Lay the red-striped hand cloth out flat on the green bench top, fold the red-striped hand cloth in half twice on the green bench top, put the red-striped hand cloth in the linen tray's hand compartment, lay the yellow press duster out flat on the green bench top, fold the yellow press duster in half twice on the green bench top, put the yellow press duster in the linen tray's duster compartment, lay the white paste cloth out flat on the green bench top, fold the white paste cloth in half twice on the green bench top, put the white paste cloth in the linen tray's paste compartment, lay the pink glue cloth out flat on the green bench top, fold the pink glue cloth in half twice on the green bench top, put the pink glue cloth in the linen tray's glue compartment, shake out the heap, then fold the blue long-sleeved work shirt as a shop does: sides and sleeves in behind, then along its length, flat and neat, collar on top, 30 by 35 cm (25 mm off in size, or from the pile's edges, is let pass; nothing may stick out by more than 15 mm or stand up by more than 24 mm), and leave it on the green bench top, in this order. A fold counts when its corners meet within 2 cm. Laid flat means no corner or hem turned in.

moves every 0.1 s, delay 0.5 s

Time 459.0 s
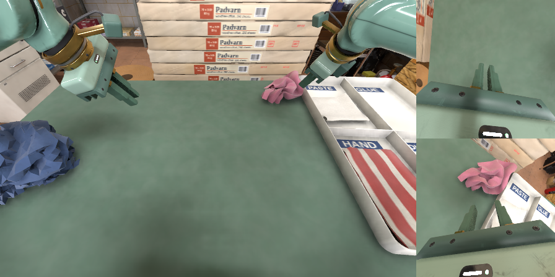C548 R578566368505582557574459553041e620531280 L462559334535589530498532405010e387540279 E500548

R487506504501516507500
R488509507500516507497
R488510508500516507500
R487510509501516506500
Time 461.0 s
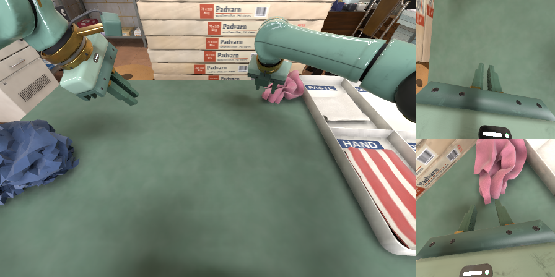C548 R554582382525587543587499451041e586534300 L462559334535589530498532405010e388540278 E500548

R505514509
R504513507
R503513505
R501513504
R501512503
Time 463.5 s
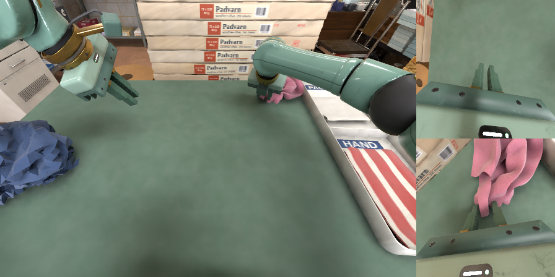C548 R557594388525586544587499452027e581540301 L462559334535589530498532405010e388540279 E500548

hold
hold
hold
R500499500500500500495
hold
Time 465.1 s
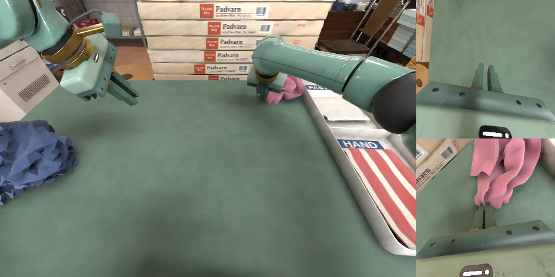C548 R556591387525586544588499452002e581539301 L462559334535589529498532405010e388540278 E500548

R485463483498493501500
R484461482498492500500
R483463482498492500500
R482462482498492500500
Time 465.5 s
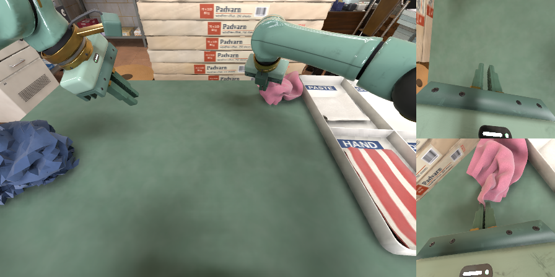C548 R551580381525586544588499452002e584533300 L462559334535589529498532405010e388540278 E500548

R482461482498492501500
R482461482498492501500
R482461483499491500500
R481461485503491499500
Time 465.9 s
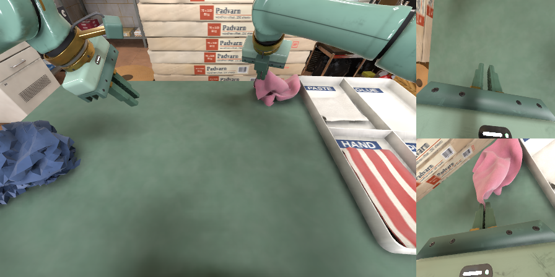C548 R545566375520587544592499460002e586525299 L462560335535589529498532405010e388540279 E500548

R479461487508492499500
R478460487510492499500
R478460487511491499500
R478460487511491499500
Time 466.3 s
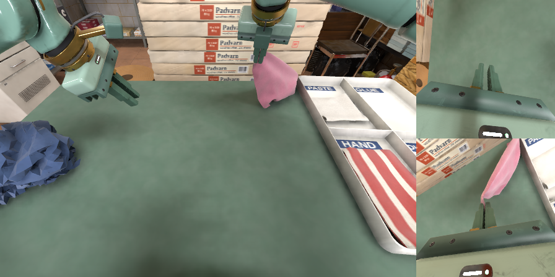C548 R538549368514589544596499471002e585516297 L462560335535589529498532405010e388540279 E500548

R479461487511492499500
R479461486510492499500
R481463487510492499500
R488476491
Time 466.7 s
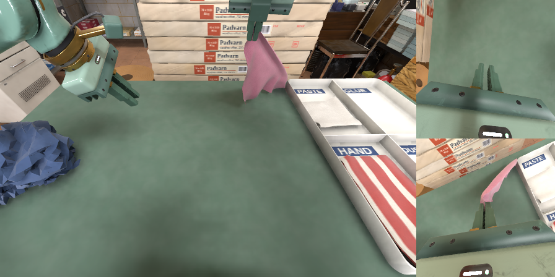C548 R529533362510583555599499483002e584508294 L462560335535589529498532405010e388540279 E500548

R496490496503498500500
hold
hold
hold
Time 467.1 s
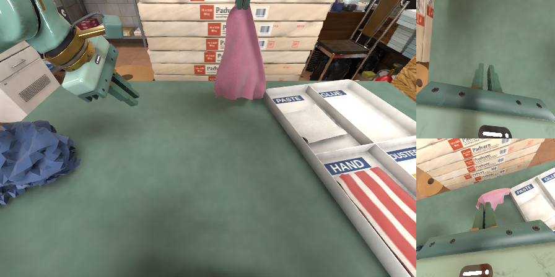C548 R519515356503572569600499497002e581500290 L462560335535589529498532405010e388540279 E500548

hold
hold
hold
hold
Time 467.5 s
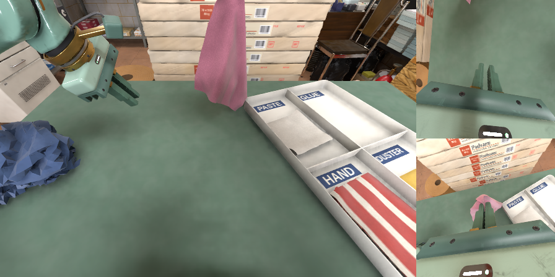C548 R518513355501571571600499499002e581499290 L462560335535589529498532405010e388540279 E500548

hold
hold
hold
hold
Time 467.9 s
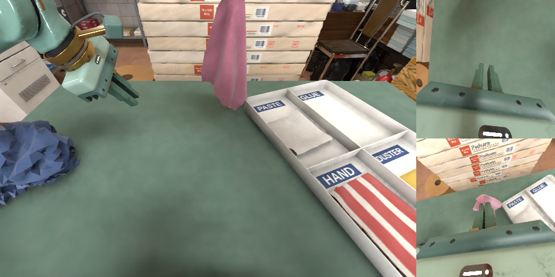C548 R518513355502571571600499498002e581499290 L462560335535589530498532405010e388540279 E500548

hold
hold
hold
hold
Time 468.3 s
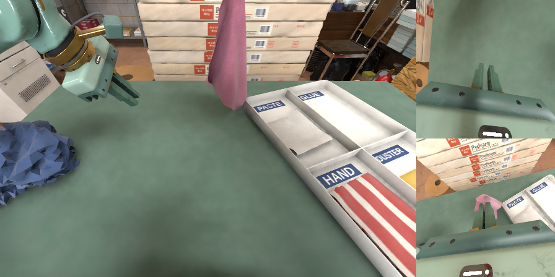C548 R518513355502571571600499498002e581499290 L462560335535589530498532405010e388540279 E500548

hold
hold
hold
hold
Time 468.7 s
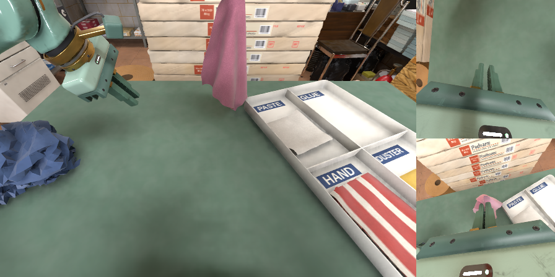C548 R518513355502571571600499498002e581499290 L462560335535589530498532405010e388540279 E500548

hold
hold
hold
hold
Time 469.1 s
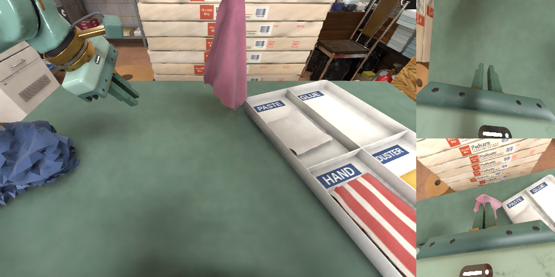C548 R518513355502571571600499498002e581499290 L462560335535589530498532405010e388540279 E500548

hold
hold
hold
hold
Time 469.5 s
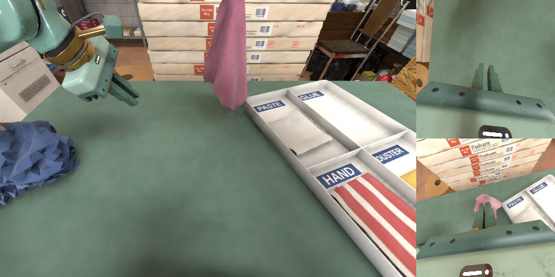C548 R518513355502571571600499498002e581499290 L462560335535589530498532405010e388540279 E500548

hold
hold
hold
hold
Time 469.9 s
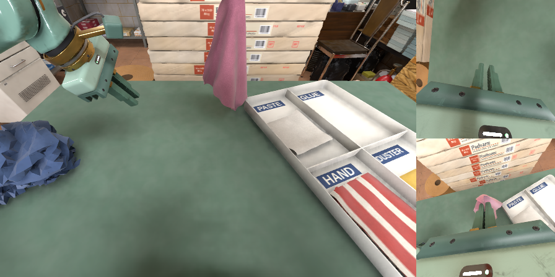C548 R518513355502571571600499498002e581499290 L462560335535589530498532405010e388540279 E500548

hold
hold
hold
hold
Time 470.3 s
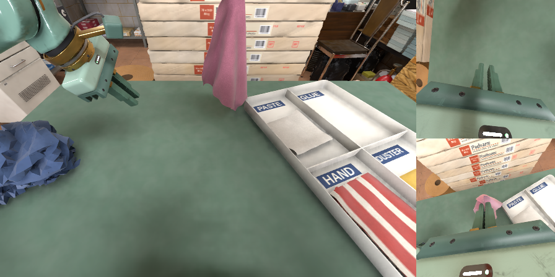C548 R518513355502571571600499498002e581499290 L462560335535589530498532405010e388540279 E500548

R501500500
R507503504
R514506508
R518508510
R518508510
R518505507
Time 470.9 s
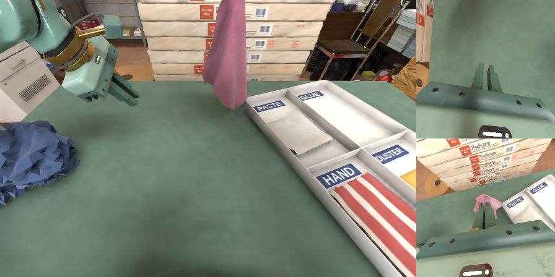C548 R518513355502571571600499498002e581499290 L462560335535589530498532405010e388540279 E500548

R519501505
R520499503
R520499503
R520499503
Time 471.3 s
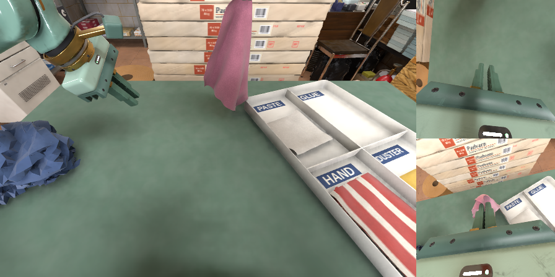C548 R524516359501571571600499498002e585502290 L462560335535589530498532405010e388540279 E500548

R520500502
R520500502
R520499503
R520499503
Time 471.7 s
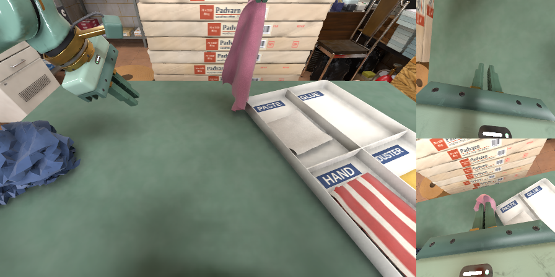C548 R533517362501570571600500499002e592505290 L462560335535589530498532405010e388540279 E500548

R521499502
R521499502
R521499503
R520499503
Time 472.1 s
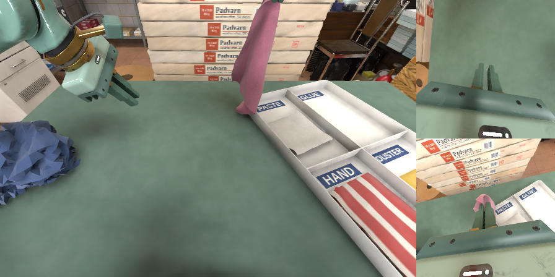C548 R542517363501571571600499499002e598507288 L462560335535589530498532405010e388540279 E500548

R518499502
R511499501
hold
hold
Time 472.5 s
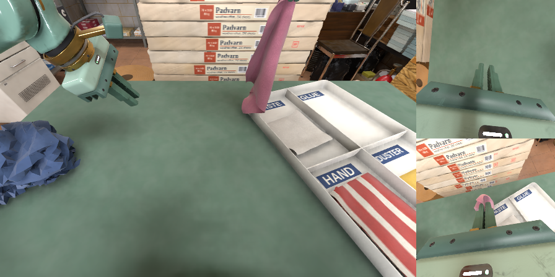C548 R549517364501571571600499499002e602509287 L462560335535589530498532405010e388540279 E500548

hold
hold
hold
R500499499
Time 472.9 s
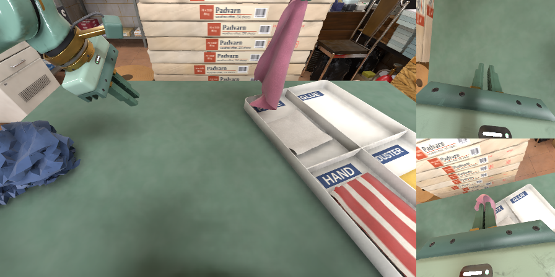C548 R555517365501571571600499499002e606511285 L462560335535589530498532405010e387540279 E500548

hold
hold
hold
hold
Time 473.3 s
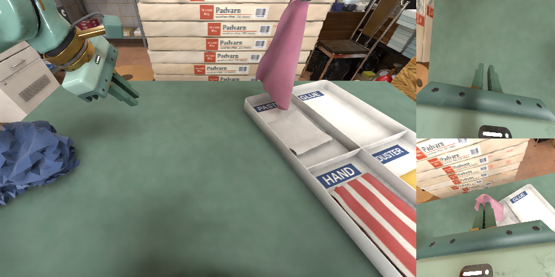C548 R555517365502571571600499498002e606511285 L462560335535589530498532405010e388540279 E500548

hold
hold
R494497498
R488496497
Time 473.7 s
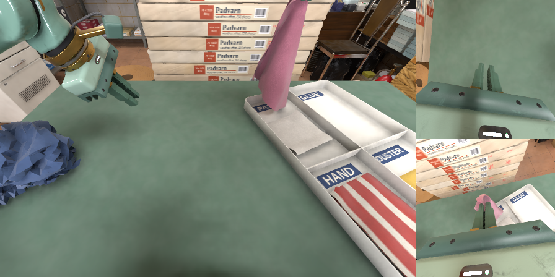C548 R555517365502571571600499498002e606511285 L462560335535589530498532405010e388540279 E500548

R485495497
R486494497
R487494497
R486495497
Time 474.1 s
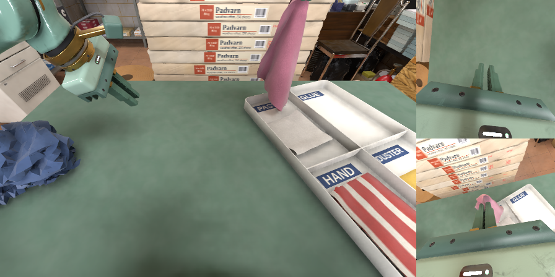C548 R555517365502571571600499498002e606511285 L462560335535589530498532405010e388540279 E500548

R486495497
R486495496
R486495496
R485495496
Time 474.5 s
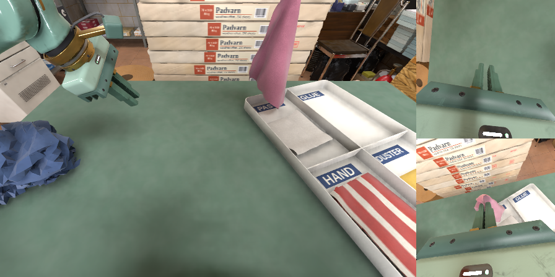C548 R549514364502571571600499498002e601508286 L462560335535589530498532405010e388540279 E500548

R481496496
R476498496
R473499496
R473499496
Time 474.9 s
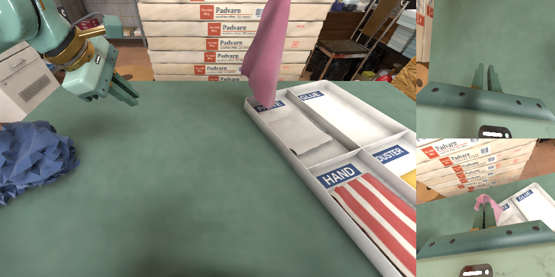C548 R543513363502571571600499498002e598506287 L462560335535589530498532405010e388540279 E500548

R473499495
R472499495
R472499495
R472499496
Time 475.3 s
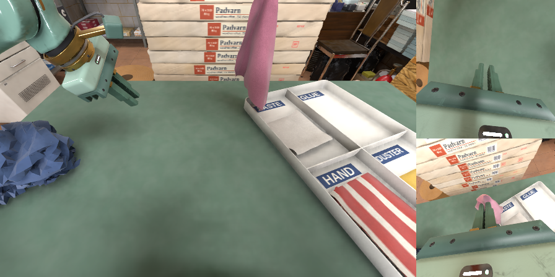C548 R535512362502571571600499498002e592504289 L462560335535589530498532405010e388540279 E500548

R472500496
R473500495
R473499495
R474498495
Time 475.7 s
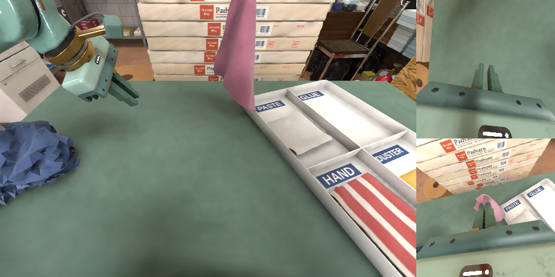C548 R523512360502571571600499498002e584501290 L462560335535589530498532405010e388540279 E500548

R479499497
R485499498
R488499498
R489499497
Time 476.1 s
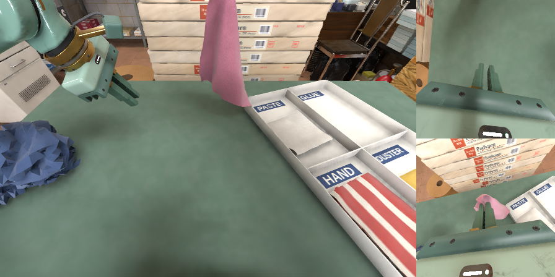C548 R509512359502571571600499498002e571499291 L462560335535589530498532405010e388540279 E500548

R488499497
R489499497
R489499497
R490499498
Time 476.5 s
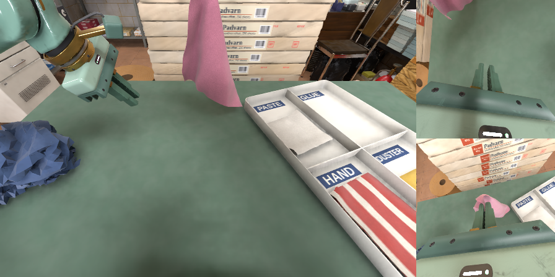C548 R503512358502571571600499498002e566498291 L462560335535589530498532405010e388540279 E500548

R494499498
hold
hold
hold
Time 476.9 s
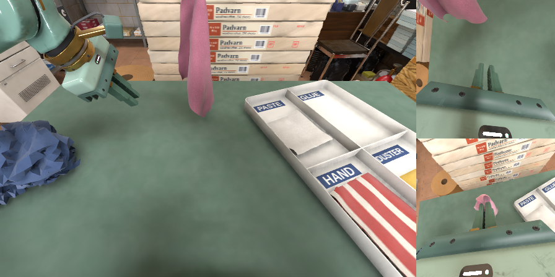C548 R497512357502571571600499498002e560498290 L462560335535589530498532405010e388540279 E500548

hold
hold
hold
hold
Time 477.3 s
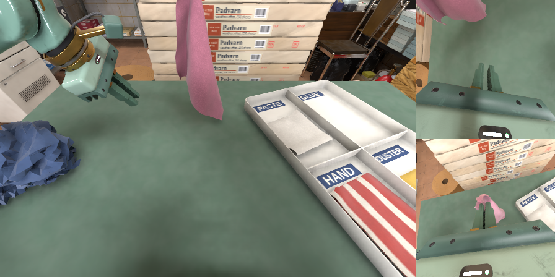C548 R496512356502571571600499498002e559497290 L462560335535589530498532405010e388540279 E500548

hold
hold
hold
hold
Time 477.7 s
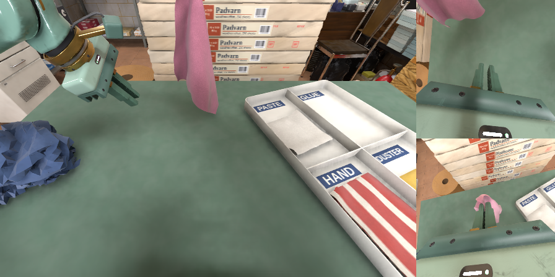C548 R496512356502571571600499498002e559497290 L462560335535589530498532405010e388540279 E500548

hold
hold
hold
hold
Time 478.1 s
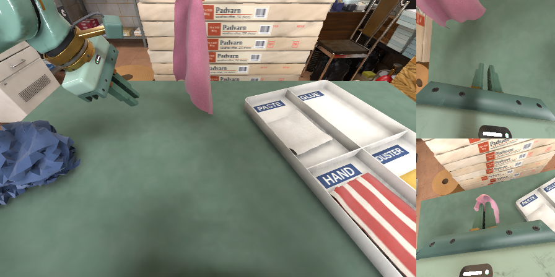C548 R496512356502571571600499498002e559497290 L462560335535589530498532405010e388540279 E500548

hold
hold
hold
hold
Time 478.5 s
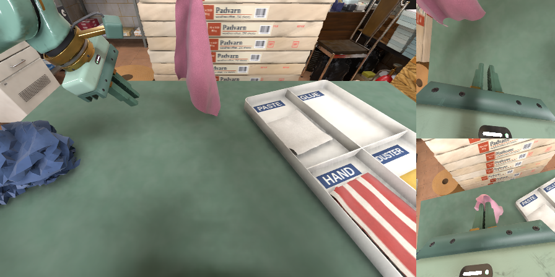C548 R496512357502571571600499498002e559497290 L462560335535589530498532405010e388540279 E500548

hold
hold
hold
hold
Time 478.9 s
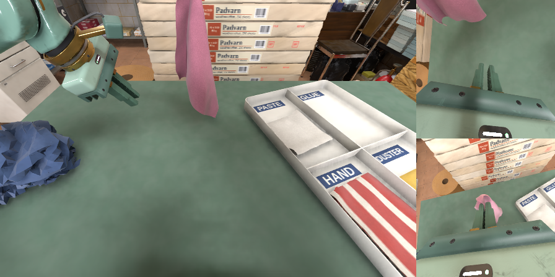C548 R496512357502571571600499498002e559497290 L462560335535589530498532405010e388540279 E500548

hold
hold
hold
hold
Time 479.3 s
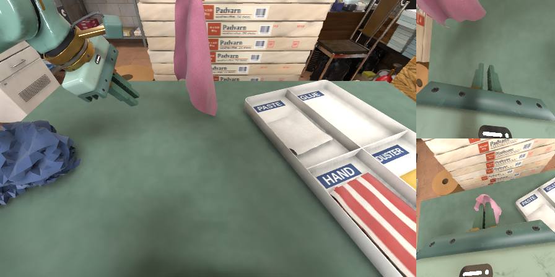C548 R496512357502571571600499498002e559497290 L462560335535589530498532405010e388540279 E500548

hold
hold
hold
hold
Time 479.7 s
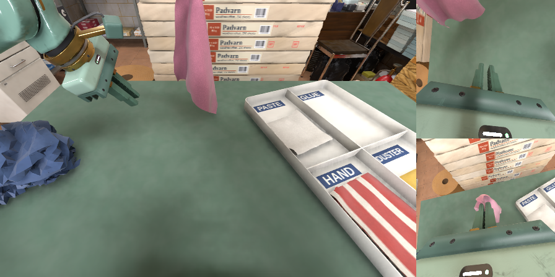C548 R496512356502571571600499498002e559497290 L462560335535589530498532405010e388540279 E500548

hold
hold
hold
hold
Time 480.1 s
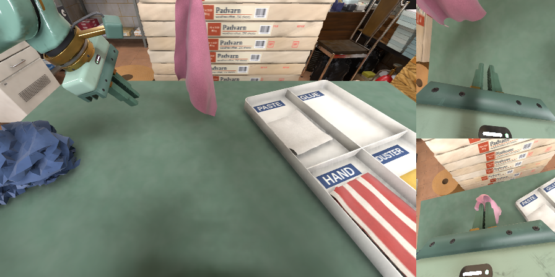C548 R496512356502571571600499498002e559497290 L462560335535589530498532405010e388540279 E500548

hold
hold
hold
hold
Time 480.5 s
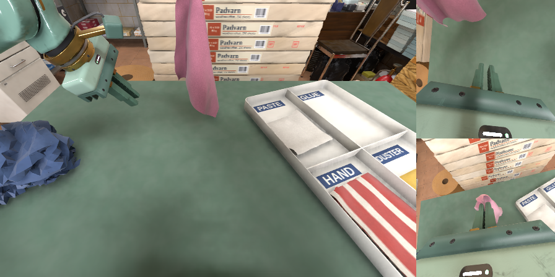C548 R496512356502571571600499498002e559497290 L462560335535589530498532405010e388540279 E500548

hold
hold
hold
R499500500 L499499500500500500503
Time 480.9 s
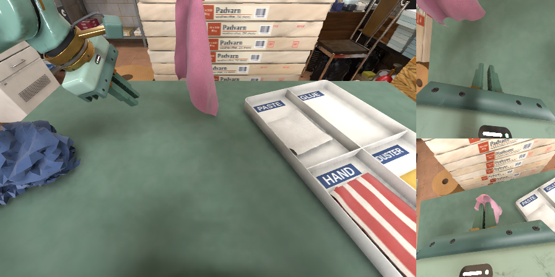C548 R496512357502571571600499498002e559497290 L462560335535589530498532405010e388540279 E500548

R497500505 L494499501500501498500
R495500510501500500500 L489500503500502495495
R494500512502500500500 L486501504500502494500
R494500512503500500500 L485500503501502494500
R494500512503500500500 L486499502501502494500
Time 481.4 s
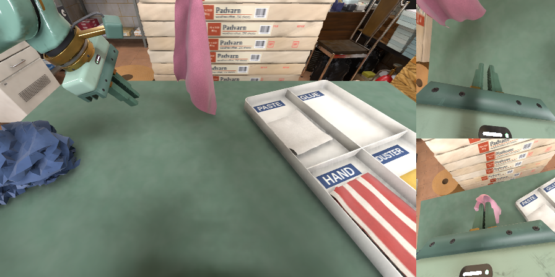C548 R496512356502571571600499498002e559497290 L462560335535589530498532405010e388540279 E500548

R494500512503500500500 L486500503500502495500
R494500511 L486501503500502495500
R495500511502500500500 L485501503500502494493
R494500511503500501500 L485500503500502494500
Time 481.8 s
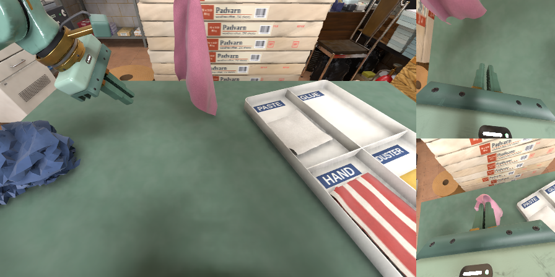C548 R494512360502570571600499498002e555499291 L458560336541587529498532405007e385542275 E500548

R494500512 L486499504500502495500
R494500512502499500500 L486500503500502495500
R495501510502500500500 L487500502500502495500
R497508503501500500500 L492500501
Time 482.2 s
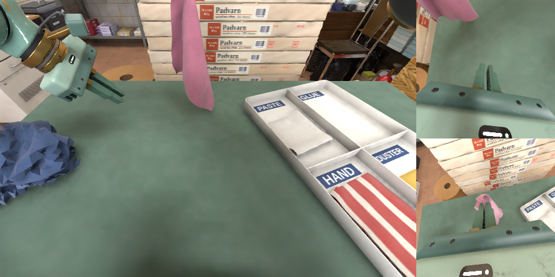C548 R491512366502568574600499498002e550501291 L452561338548583528498533406007e381545270 E500548

R500515496499500500500 L497499500500500499500
R501519493497500500500
R500519491496500500500
R499518491497500500500
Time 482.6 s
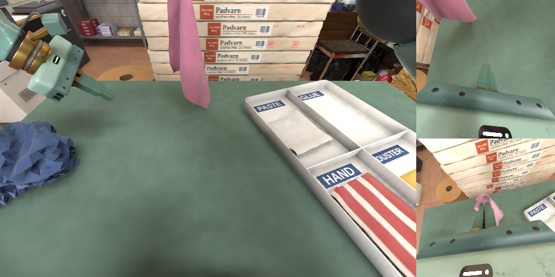C548 R489513371501566575600500498002e545503291 L446561339556579526497533406000e378547266 E500548

R500519491497500500500
R501522486495500500500
R502524480494500500500e514501503
R503525478494500500500
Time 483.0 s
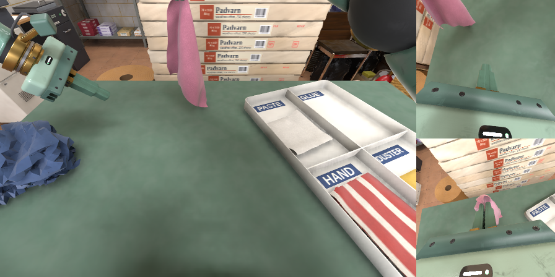C548 R488519370501567574600500498002e547506293 L443561340558577525497533406000e378548265 E500548

R503526478494500500500
R503526479493500500500
R504526479493500500500
R504526479493500500500
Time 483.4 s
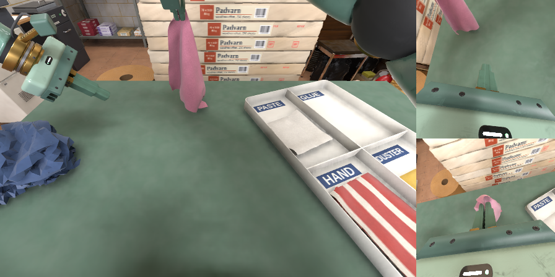C548 R488527366501570571600500498002e550508295 L443561340558577525497533406000e378548265 E500548

R504525479494500500500
R504522479494500500500
R505520479494500500500
R505518479495500500500
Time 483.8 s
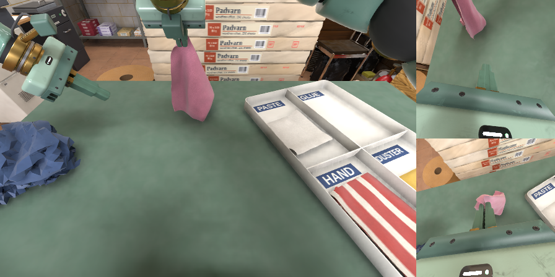C548 R489539358501576565600500498002e556509296 L443561340558577525497533406000e378548265 E500548

R505518478495500500500
R504519478495500499500
R504519478495500499500
R504518478495500500500
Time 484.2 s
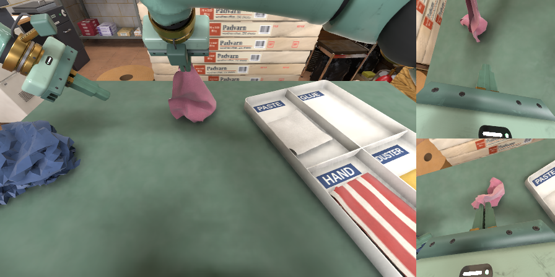C548 R491549349501581558600500499002e561511297 L443561340558577525497533406000e378548265 E500548

R505518478495500500500
R506518479495500500500
R506518479495500500500
R505516478495500500500
